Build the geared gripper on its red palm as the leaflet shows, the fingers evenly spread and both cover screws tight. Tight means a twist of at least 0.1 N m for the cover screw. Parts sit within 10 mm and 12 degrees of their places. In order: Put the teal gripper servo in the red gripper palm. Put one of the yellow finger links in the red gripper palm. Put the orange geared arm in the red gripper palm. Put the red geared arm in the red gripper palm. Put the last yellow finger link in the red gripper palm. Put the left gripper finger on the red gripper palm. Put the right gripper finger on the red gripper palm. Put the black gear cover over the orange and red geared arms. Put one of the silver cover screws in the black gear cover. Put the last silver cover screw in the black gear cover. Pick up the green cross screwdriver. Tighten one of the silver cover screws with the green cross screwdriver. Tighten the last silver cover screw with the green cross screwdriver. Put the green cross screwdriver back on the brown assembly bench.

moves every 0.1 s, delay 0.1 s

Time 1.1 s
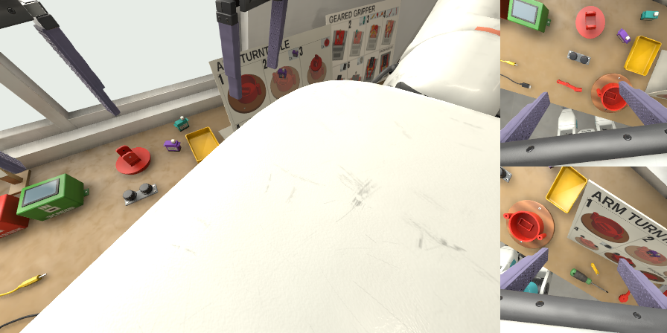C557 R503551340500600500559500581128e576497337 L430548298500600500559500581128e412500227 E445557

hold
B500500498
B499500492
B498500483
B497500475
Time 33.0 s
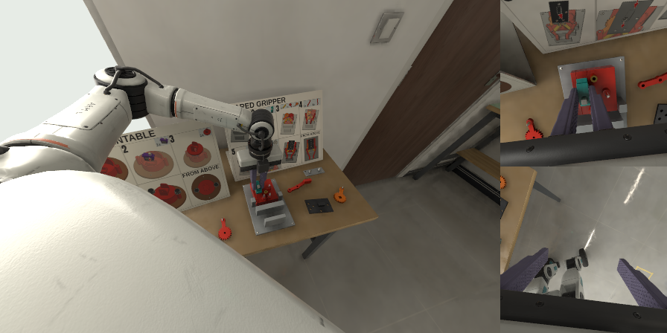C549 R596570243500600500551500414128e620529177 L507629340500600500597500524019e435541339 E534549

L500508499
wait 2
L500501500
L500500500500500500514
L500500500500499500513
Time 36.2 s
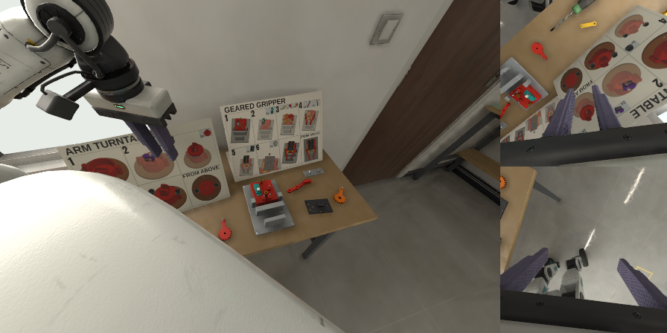C549 R596571243500600500551500414128e620530176 L445573327497599516401495516032e381535305 E534549

Re499500500 L470488511504470497500e488500478
L465487515506465495500e485493469
Re500499500 L455484519508458493500e484489459
Re499500500 L450482522510454491500e485481452
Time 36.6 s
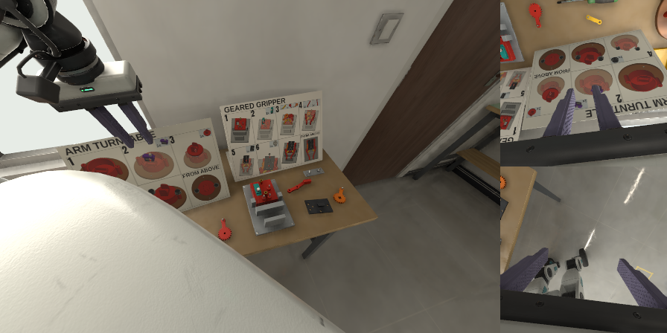C549 R596571243500600500551500414128e620530176 L430567333495598521407504463032e374537293 E534549

L450482523510454490500e489471448
L453486528509455490500e495466457
L455492535508457489500e500471474
L461501542506462489500e502485498
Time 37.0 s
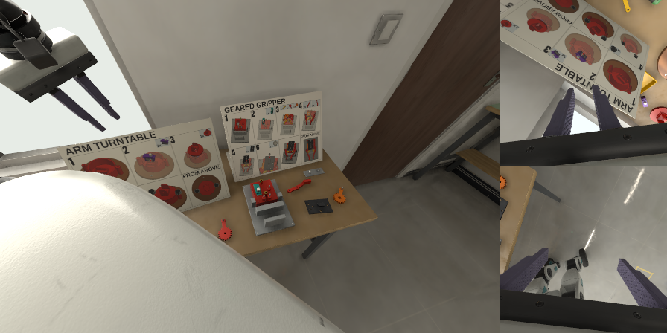C549 R596571243500600500551500414128e620529176 L408560345492595530455523414032e369525273 E534549

L468510546504466489500e503496517
L475521546501471491500
L479530542498475492500
L487541529495483494500
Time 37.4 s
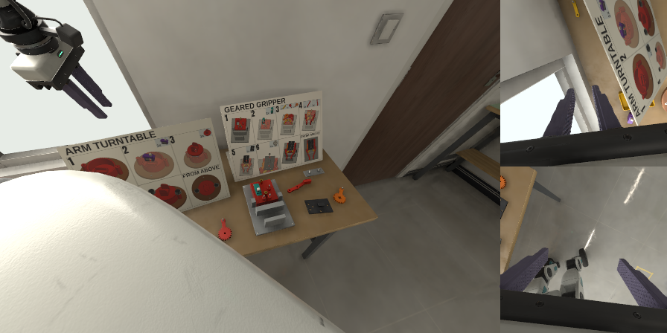C549 R596571242500600500551500414128e620529176 L395565365493596528506529404032e371521277 E534549

L494552514491492496500
L499558505489498496500
L501559501489500497500
L502552500490500498500
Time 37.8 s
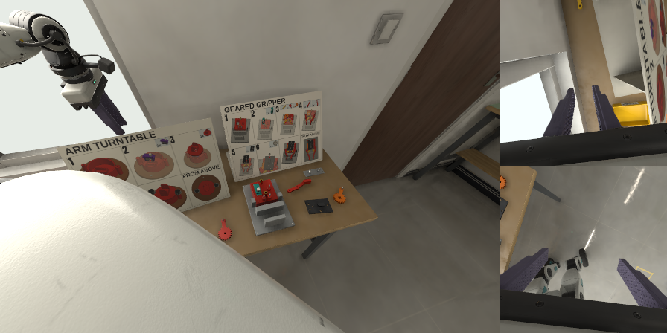C549 R596571243500600500551500414128e620529176 L392588371497599513520514403032e373524288 E534549

L502544499493500498500
L503538499496500499500
L504535499498501500500
L504535499499501500500
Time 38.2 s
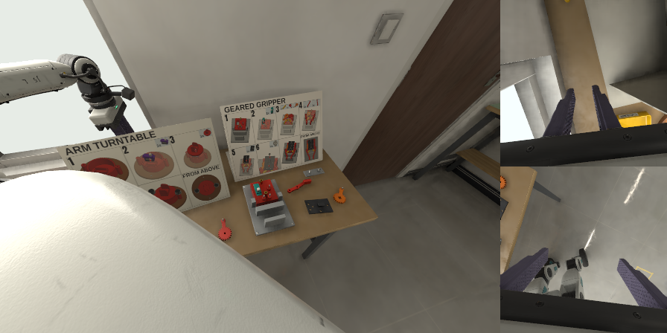C549 R596571243500600500551500414128e620529176 L393605371499600504521504402032e376527296 E534549

L504535499499500499500
L504531499
L503524500499500500500
L501515500
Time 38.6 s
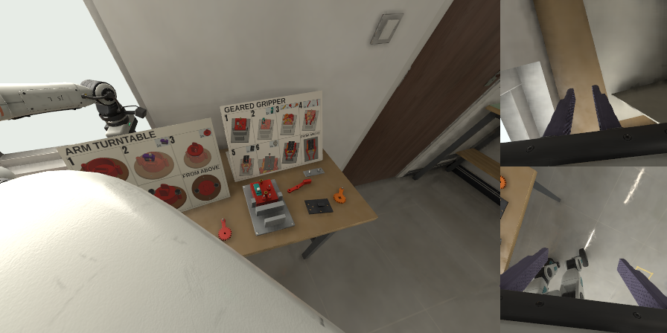C549 R596571243500600500551500414128e620529176 L394622370500600501520501402032e378529300 E534549

hold
hold
L509505502500500500526
L519511505
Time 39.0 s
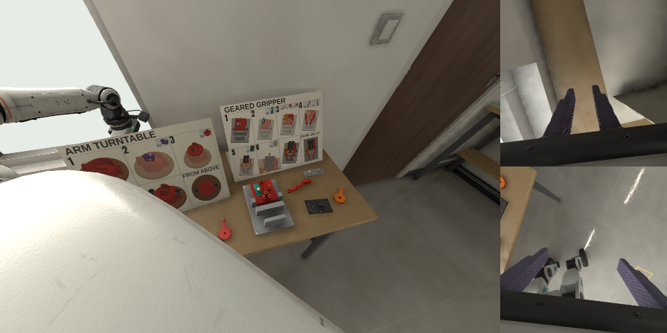C549 R596571243500600500551500414128e620529176 L395625370500600501520501402032e379530301 E534549

L526515508
L530516510501500500500
L531514510
L532510509
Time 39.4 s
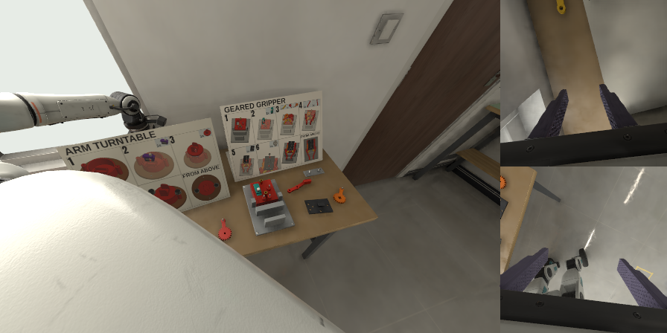C549 R596571243500600500551500414128e620529176 L407631374500600501520501402058e382535307 E534549

L532507509
L532505509
L532503509
L531503509
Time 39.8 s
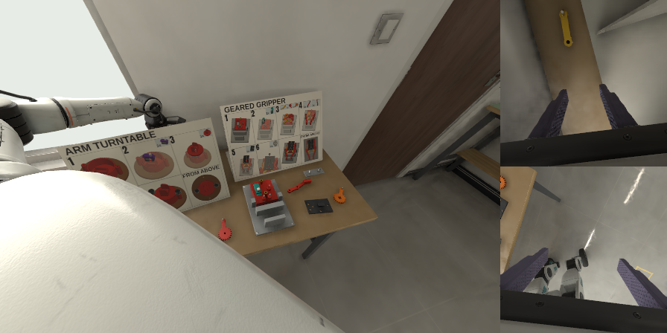C549 R596571243500600500551500414128e620529176 L421634377500600501520501402058e387541313 E534549

L526503507e513506513
L520502506
L512500504501500500500
hold
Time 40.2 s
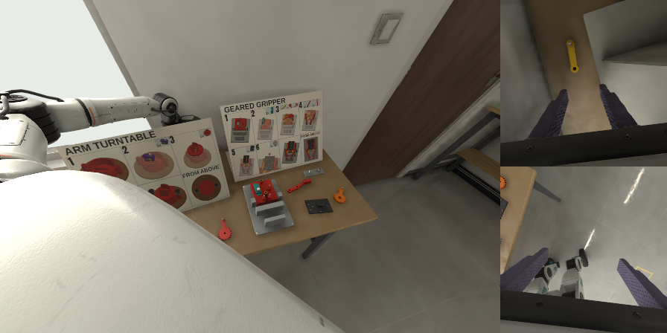C549 R596571243500600500551500414128e620529176 L432635380500600502520502402058e393544319 E534549

hold
hold
hold
Le501495502
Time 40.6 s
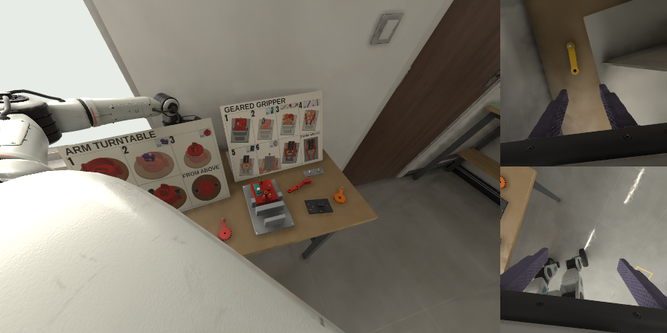C549 R596571243500600500551500414128e620529176 L432635380499600502520502402058e394544319 E534549

hold
L500500500e500493501
Le501493502
Le501493502
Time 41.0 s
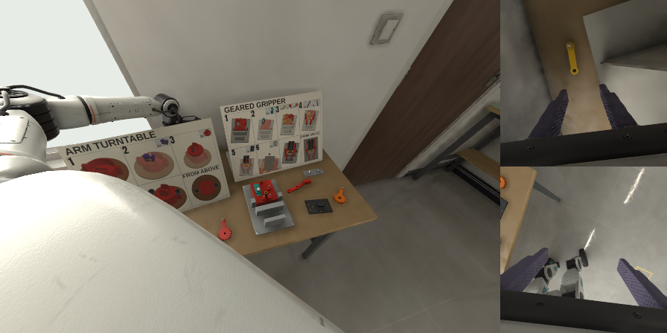C549 R596571243500600500551500414128e620529176 L432636380499600502520502402058e394542320 E534549

hold
Le502493503
Re501504501
Re500505502 Le502493502
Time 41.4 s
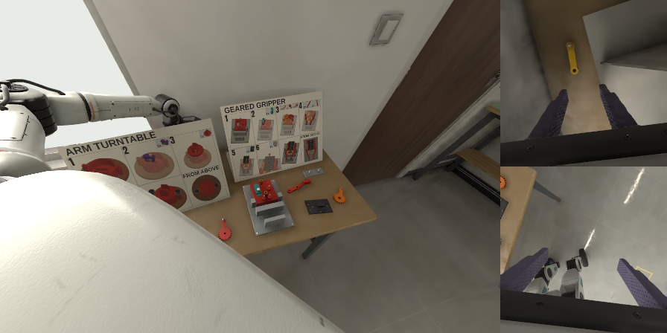C549 R597571243500600500551500414128e620529176 L432636380500600502520502402058e395540321 E534549

hold
hold
hold
hold
L508500503500500500472
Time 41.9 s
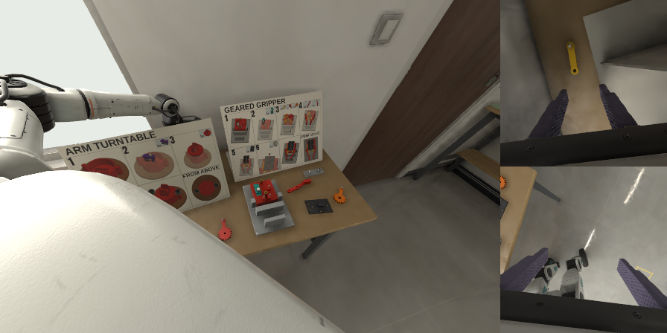C549 R596571243500600500551500414128e620530176 L432636380500600502520502402058e395538321 E534549

L516500506
L520501507
L520502507
L520501507
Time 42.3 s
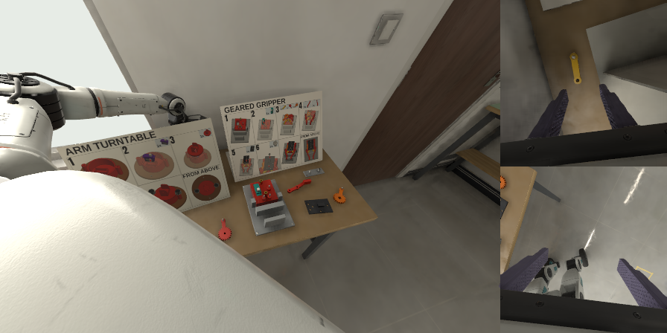C549 R596571243500600500551500414128e620530176 L438636382499600502520502402055e399538324 E534549

L519502507
L515507505
L509511503
L504512501
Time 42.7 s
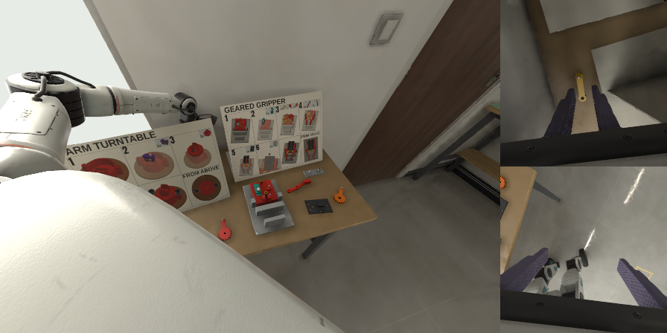C549 R596571243500600500551500414128e620530176 L446638385499600502520502402030e406539329 E534549

L501510500
L500506500
hold
L500500500
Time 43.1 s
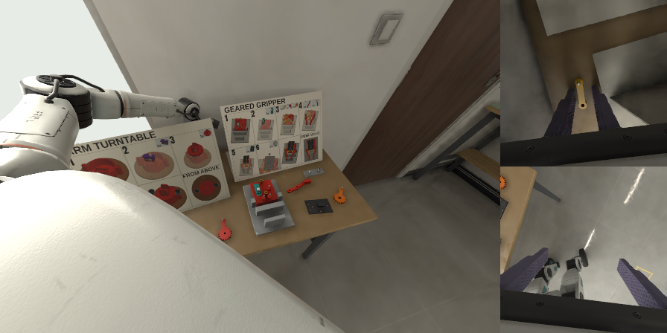C549 R596571243500600500551500414128e620530176 L447642385499600502520502402030e408541330 E534549

L500500500501500500470
hold
L500500500500500500500
hold
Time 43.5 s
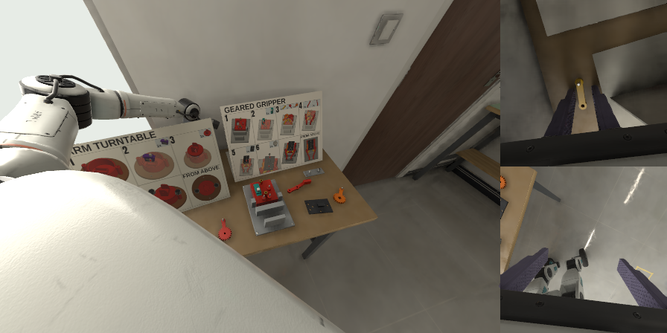C549 R596571243500600500551500414128e620530176 L447642385499600503520503402030e407541330 E534549

hold
hold
hold
hold
L498492499
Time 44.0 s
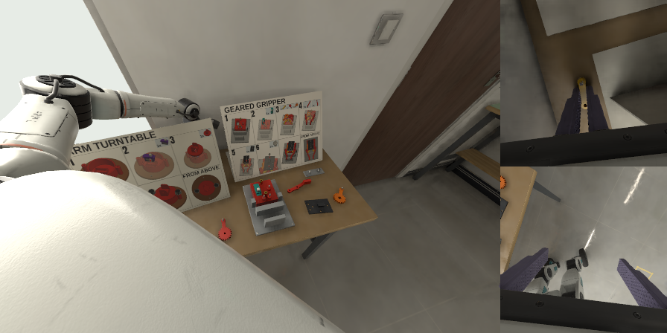C549 R596571243500600500551500414128e620530176 L447642385499600503520503402011e407541330 E534549

L495485497
L487485495
L479489493499500500500
L468494490
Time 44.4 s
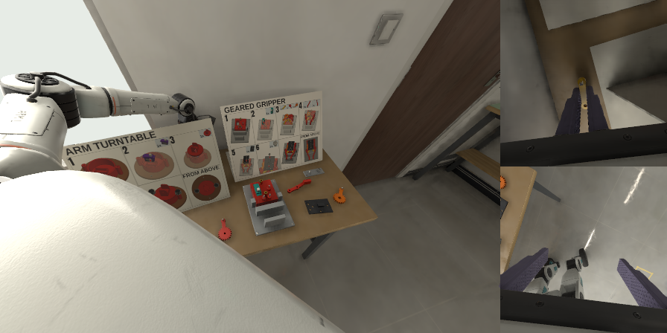C549 R596571243500600500551500414128e620530176 L443636384499600503520503402011e403539327 E534549

L461496489
L458497488
L458497488
L457496488
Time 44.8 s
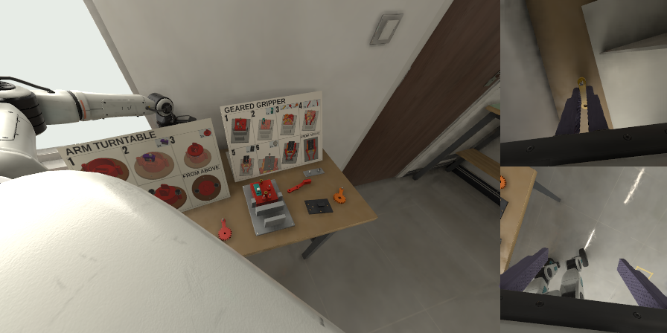C549 R596571243500600500551500414128e620530176 L426635379500600502520502402011e392538319 E534549

L458495487
L459492487499500500500
L460488488
L462481490
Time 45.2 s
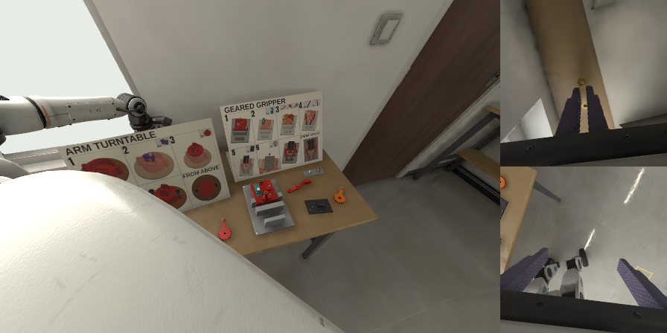C549 R596571243500600500551500414128e620530176 L407631373500600501520501402011e383537308 E534549

L466475491e487502477
L476466494e490504480
L485458497501500501500e492504484
L492454500502500501500
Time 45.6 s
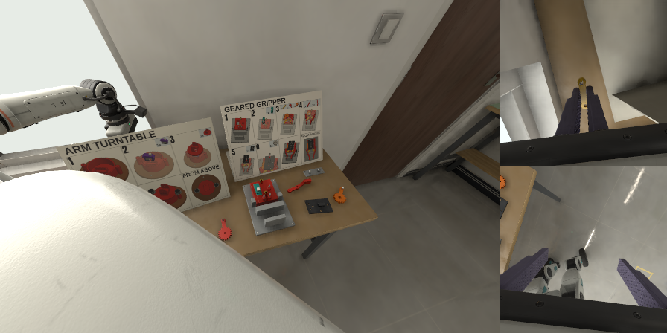C549 R596571243500600500551500414128e620530176 L394618370500600502520502402011e377537298 E534549

L496452501502500501500
L498450502504500502500
L499448501507500503500
L500445501510500503500e497503492
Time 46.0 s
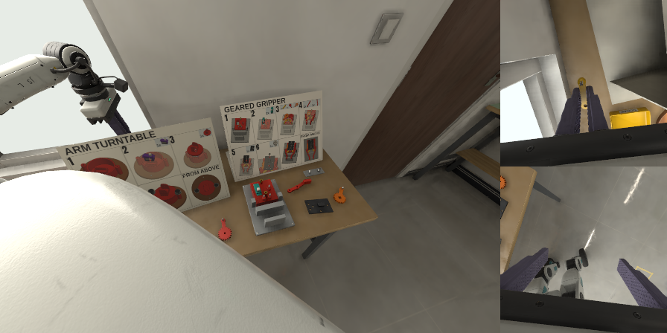C549 R596571243500600500551500414128e620530176 L392596371498600508520509402011e374538293 E534549

L501443500511500503500e498506494
L503443496511501503500
L507447489510503504500
L515460475507507504500e494492484
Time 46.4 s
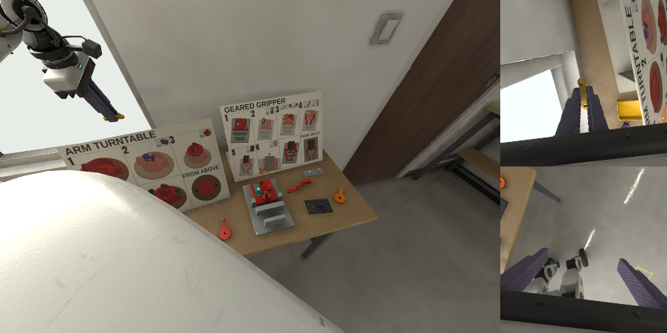C549 R596571243500600500551500414128e620530176 L393571369494596526518526405011e373540290 E534549

L523472462503510504500e491485475
Re500500499 L527481455501513505500e492481470
L530487453499515505500e494478469
L536496456497518505500e497473472
